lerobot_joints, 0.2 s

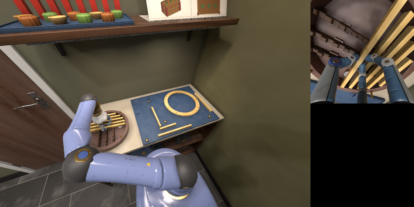R joints -77 69 -78 83 67 82 3, 488 322 895, -1 0 -100, 100 -8 0, 16, tips 0 -17 146, 13 8 146, -13 8 146. Torso joints 506. Base. Camera 15 124 1531, 65 -23 -73, -33 -94 0
{"j1.pos": -77.0, "j2.pos": 69.0, "j3.pos": -78.2, "j4.pos": 82.9, "j5.pos": 67.2, "j6.pos": 82.0, "j7.pos": 2.9, "grip.pos": 11, "thumb_x.pos": 0.0, "thumb_y.pos": -16.7, "thumb_z.pos": 145.8, "index_x.pos": 13.1, "index_y.pos": 8.4, "index_z.pos": 145.6, "middle_x.pos": -13.4, "middle_y.pos": 8.2, "middle_z.pos": 145.5, "t1.pos": 506.1, "forward.pos": 0.0, "left.pos": 0.0, "turn_left.pos": 0.0}

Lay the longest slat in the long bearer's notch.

{"j1.pos": -77.1, "j2.pos": 69.1, "j3.pos": -78.2, "j4.pos": 83.0, "j5.pos": 67.2, "j6.pos": 81.8, "j7.pos": 2.9, "grip.pos": 13, "thumb_x.pos": 0.0, "thumb_y.pos": -17.4, "thumb_z.pos": 146.0, "index_x.pos": 14.6, "index_y.pos": 8.9, "index_z.pos": 145.6, "middle_x.pos": -14.9, "middle_y.pos": 8.2, "middle_z.pos": 145.5, "t1.pos": 506.0, "forward.pos": -0.1, "left.pos": 0.2, "turn_left.pos": 0.0}
